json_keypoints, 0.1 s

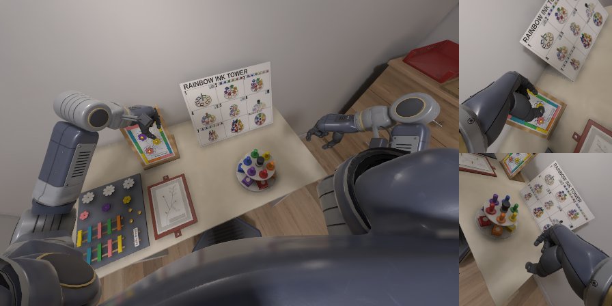R 311 -406 202, 0 0 -100, 77 64 0, 27, tips 15 18 125, 15 76 126, 6 43 74, -10 40 66, -21 39 60. L 498 148 223, 1 0 -100, -91 42 -1, 18, tips 15 -24 125, 15 -71 126, 6 -43 74, -10 -40 66, -21 -39 59. Base. Head -15 60. Camera 97 -18 662, 48 -13 -87, -26 -96 0
{"right": {"points": [311.1, -405.6, 322.0, 292.8, -421.2, 202.0, 329.0, -391.0, 201.9], "thumb": [14.9, 17.6, 124.6], "index": [15.1, 76.1, 125.6], "middle": [6.0, 43.2, 74.1], "ring": [-9.9, 40.4, 66.1], "little": [-21.5, 38.9, 59.7]}, "left": {"points": [497.8, 147.9, 343.4, 481.3, 155.7, 223.3, 515.6, 139.9, 223.5], "thumb": [15.5, -24.0, 124.9], "index": [15.5, -70.5, 125.6], "middle": [6.2, -43.1, 74.3], "ring": [-10.0, -40.0, 65.7], "little": [-21.2, -38.7, 59.3]}, "base": [0.0, 0.0, 0.000], "head": [-0.268, 1.047]}

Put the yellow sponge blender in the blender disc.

{"done": true}
